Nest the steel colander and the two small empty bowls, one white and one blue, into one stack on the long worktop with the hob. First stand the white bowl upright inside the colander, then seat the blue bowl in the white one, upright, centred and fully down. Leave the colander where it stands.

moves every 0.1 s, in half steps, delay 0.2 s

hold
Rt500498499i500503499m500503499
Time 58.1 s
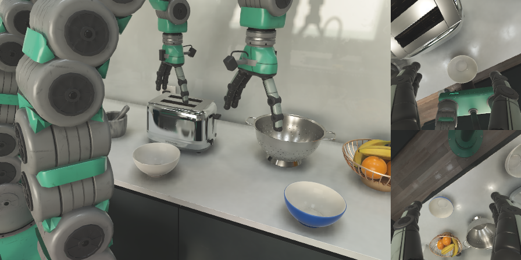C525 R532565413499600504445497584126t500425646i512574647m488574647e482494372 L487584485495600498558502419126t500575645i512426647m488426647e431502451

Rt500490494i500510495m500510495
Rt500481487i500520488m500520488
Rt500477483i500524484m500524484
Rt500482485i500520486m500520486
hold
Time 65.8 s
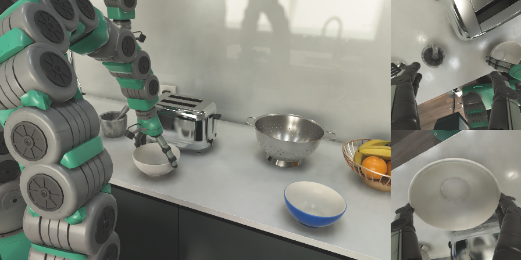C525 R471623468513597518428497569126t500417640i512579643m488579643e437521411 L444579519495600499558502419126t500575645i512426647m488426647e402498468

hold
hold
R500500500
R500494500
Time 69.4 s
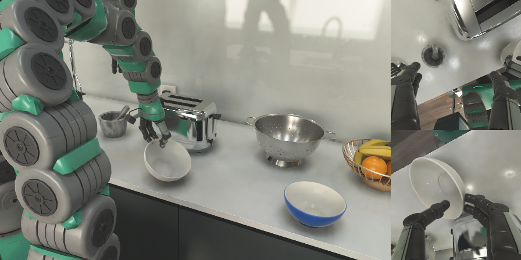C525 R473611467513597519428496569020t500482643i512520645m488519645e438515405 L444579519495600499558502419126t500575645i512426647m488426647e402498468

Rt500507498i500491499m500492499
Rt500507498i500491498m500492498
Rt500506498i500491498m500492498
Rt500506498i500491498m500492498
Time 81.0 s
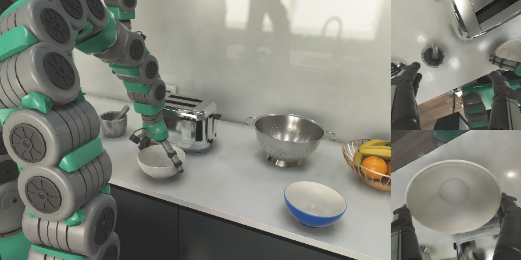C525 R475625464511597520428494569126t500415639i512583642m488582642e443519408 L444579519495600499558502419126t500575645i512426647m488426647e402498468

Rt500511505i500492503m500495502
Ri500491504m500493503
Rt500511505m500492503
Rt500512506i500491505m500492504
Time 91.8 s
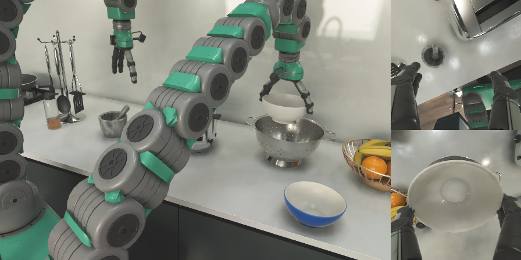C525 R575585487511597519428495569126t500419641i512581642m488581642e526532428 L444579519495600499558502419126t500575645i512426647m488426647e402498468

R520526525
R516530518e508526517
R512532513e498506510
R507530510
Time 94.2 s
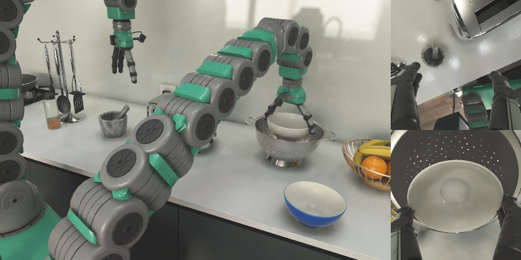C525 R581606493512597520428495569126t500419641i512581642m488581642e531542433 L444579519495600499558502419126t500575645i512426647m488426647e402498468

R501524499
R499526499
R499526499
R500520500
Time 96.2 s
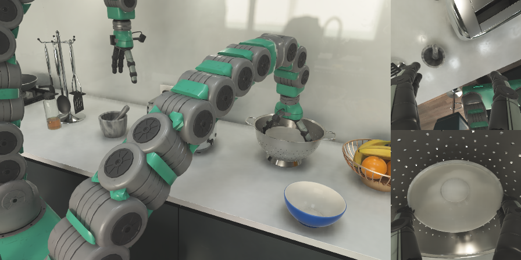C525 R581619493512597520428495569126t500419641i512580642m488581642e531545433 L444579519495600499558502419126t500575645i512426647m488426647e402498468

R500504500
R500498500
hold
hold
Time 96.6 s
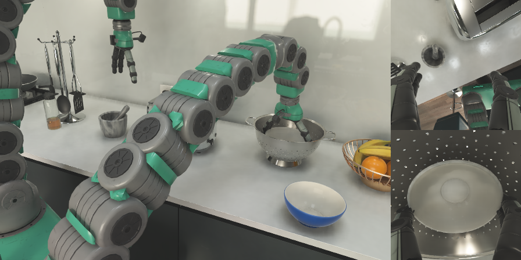C525 R581619493512597520428495569126t500419641i512580642m488580642e531545433 L444579519495600499558502419126t500575645i512426647m488426647e402498468

hold
hold
hold
R500500500
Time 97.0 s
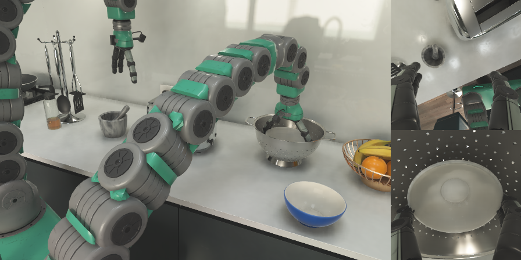C525 R581619493512597520428495569126t500419641i512580642m488580642e531545433 L444579519495600499558502419126t500575645i512426647m488426647e402498468

R500502500t500525509i500477508m500477508
Rt500508503i500492503m500492503
Rt500499500i500501500m500501500
Rt500500499i500501499m500501499
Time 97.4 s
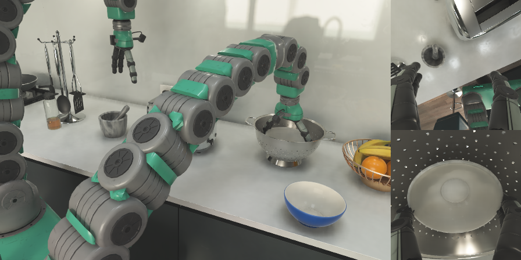C525 R581619493512597520428495569126t500418640i512581642m488581642e531545433 L444579519495600499558502419126t500575645i512426647m488426647e402498468

Rt500499499i500501499m500502499
Rt500499499i500501499m500502499
Rt500494496i500506496m500505496
Rt500493496i500507495m500506496
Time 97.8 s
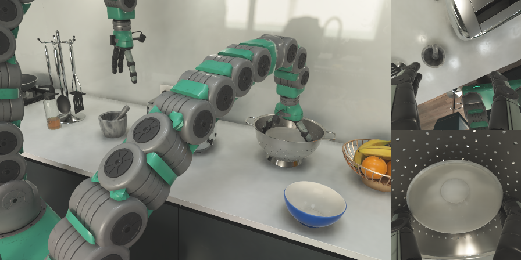C525 R581619493512597520428495569126t500416639i512583640m488584641e531545433 L444579519495600499558502419126t500575645i512426647m488426647e402498468

Rt500496498m500504497
Ri500502499m500501499
Ri500499501
Ri500502499
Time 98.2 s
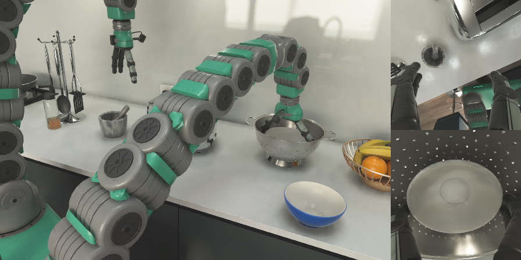C525 R581619493512597520428495569126t500411636i512589636m488588637e531545433 L444579519495600499558502419126t500575645i512426647m488426647e402498468

Rt500504502i500498501m500496502
Rt500509505i500494503m500492504
Rt500510506i500493504m500492505
Rt500507504
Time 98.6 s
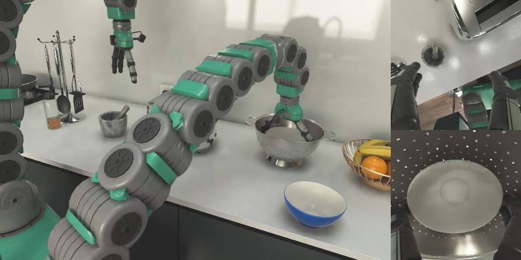C525 R581619493512597520428495569126t500415638i512587637m488585639e531545433 L444579519495600499558502419126t500575645i512426647m488426647e402498468

R501498501t500492496i500504499m500506497
R500494503t500491495i500505498m500507496
R499486501t500491494i500505497m500508495
R497476500t500497498i500502499m500503498
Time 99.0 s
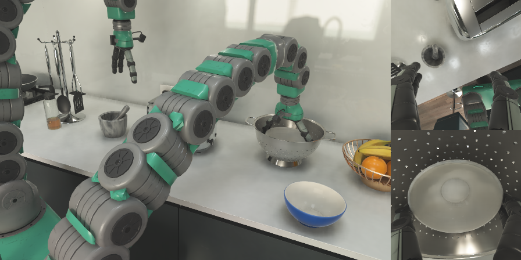C525 R582619493512597520428495569126t500412638i512587639m488586639e531545433 L444579519495600499558502419126t500575645i512426647m488426647e402498468

R499466499t500501500
R500458500m500498501
R500452500i500499500
R499450499m500499501
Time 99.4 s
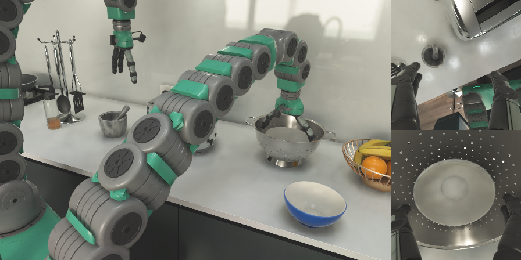C525 R581614493512597520428495569126t500410636i512589637m488589637e530543433 L444579519495600499558502419126t500575645i512426647m488426647e402498468

R496452493
R499452493
R499460490
R498472489
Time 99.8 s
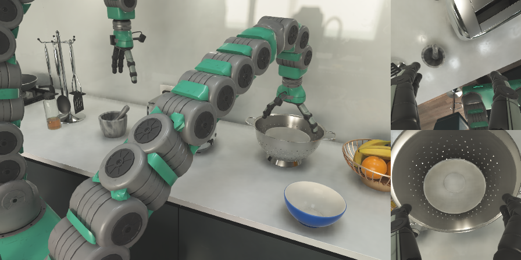C525 R581603492512597520428495569126t500411636i512588637m488588638e530540432 L444579519495600499558502419126t500575645i512426647m488426647e402498468

R499484493
hold
R500498500
hold
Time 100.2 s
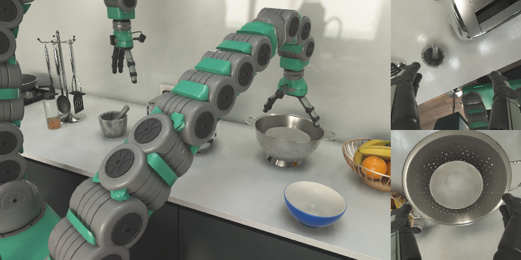C525 R580598490512597520428495569126t500411636i512588637m488588638e530538431 L444579519495600499558502419126t500575645i512426647m488426647e402498468

hold
hold
R500498494
R499494484
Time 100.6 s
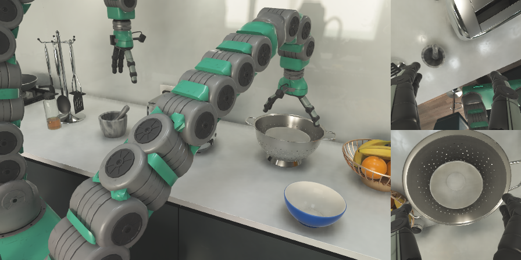C525 R580598490512597520428495569126t500411636i512588637m488588638e530538431 L444579519495600499558502419126t500575645i512426647m488426647e402498468

R500488470
R498484456
R497486440
R496490428
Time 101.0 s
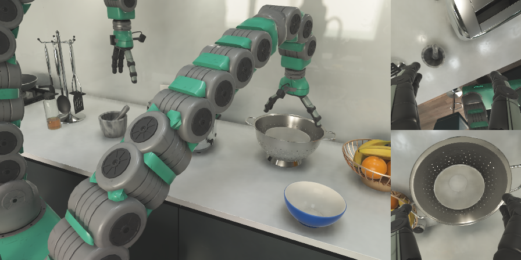C525 R580596485512597520428495569126t500411636i512588637m488588638e528533426 L444579519495600498558502419126t500575645i512426647m488426647e402498468

R498488418
R497492414t500499499i500501499m500501499
R497492414
R499498416t500497498i500503498m500503498
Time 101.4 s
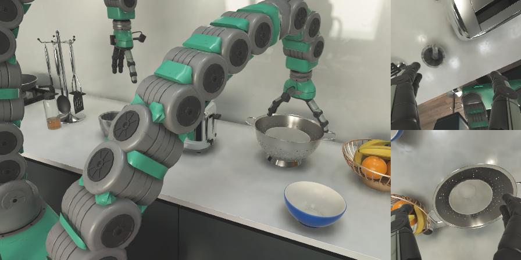C525 R580594471512597520428495569126t500411636i512588637m488588638e525525417 L444579519495600498558502419126t500575645i512426647m488426647e402498468

R495500415
R495502418t500497498i500504498m500503498
R497504416m500502498
R498504415t500497498i500503498m500503498
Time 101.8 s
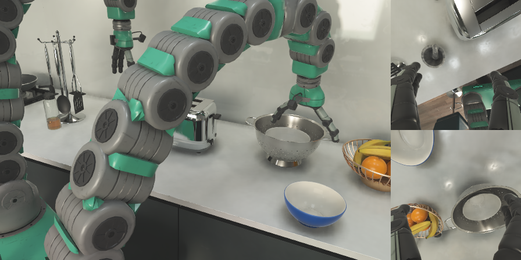C525 R579594451512597520428495569126t500408634i512591635m488591636e521517399 L444579519495600498558502419126t500575645i512426647m488426647e402498468

R498510415
R501510415t500497497i500503498m500504498
R497518416t500498498
R496524419t500498498i500503499
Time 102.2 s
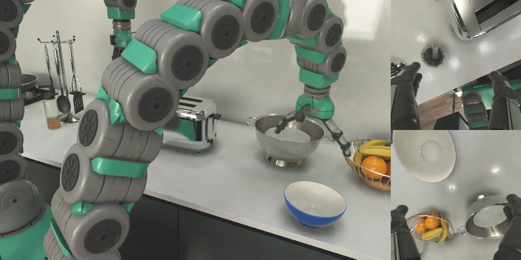C525 R578595436512597520428495569126t500405632i512594634m488594634e519514389 L444579519495600498558502419126t500575645i512426647m488426647e402498468

R496532428t500498498i500503498m500502498
R499538436i500502499m500502499
R498544453
R499546469
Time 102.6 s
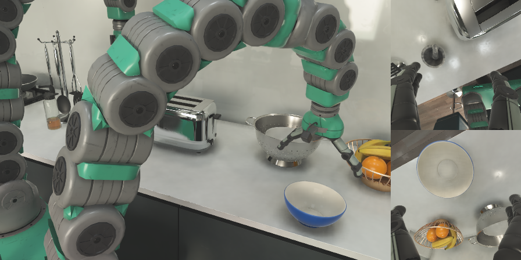C525 R578602418512597520428495569126t500403629i512597632m488597632e519513374 L444579519495600498558502419126t500575645i512426647m488426647e402498468

R501540486
R500534492
R499526496
R499516499
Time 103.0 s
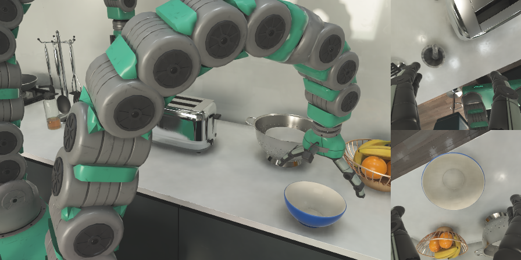C525 R578610414512597520428495569126t500402629i512598632m488598632e521516372 L444579519495600499558502419126t500575645i512426647m488426647e402498468

R500508500
hold
hold
hold
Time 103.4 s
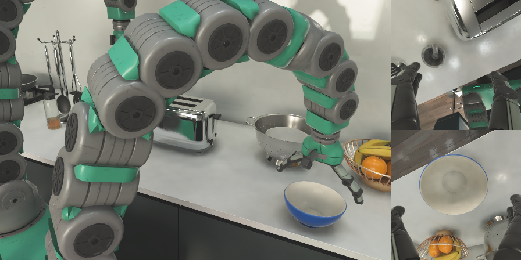C525 R577613414512597520428495569126t500402629i512598632m488598632e521517372 L444579519495600499558502419126t500575645i512426647m488426647e402498468

R499504499
R499510499
R499518499
R501526499t500501501i500498501m500498501
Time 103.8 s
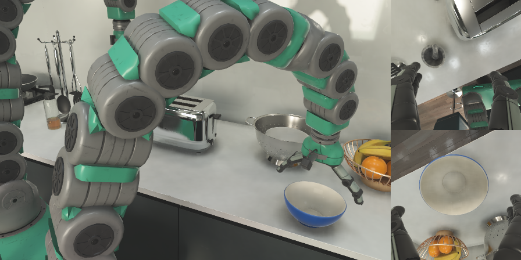C525 R577614413512597520428495569126t500402629i512598632m488598632e521518372 L444579519495600499558502419126t500575645i512426647m488426647e402498468

R501534499t500502502m500499501
R501536501t500501501m500499500
R499532501t500503502i500498502m500498501
R499530499t500500501i500499500m500499500
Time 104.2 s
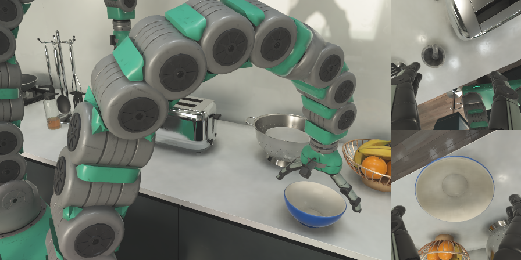C525 R578620413511597519428495569126t500403630i512596633m488597632e524521372 L444579519495600499558502419126t500575645i512426647m488426647e402498468

R499524499t500502501i500498501
R499516499t500499500i500500499
R500508500
hold
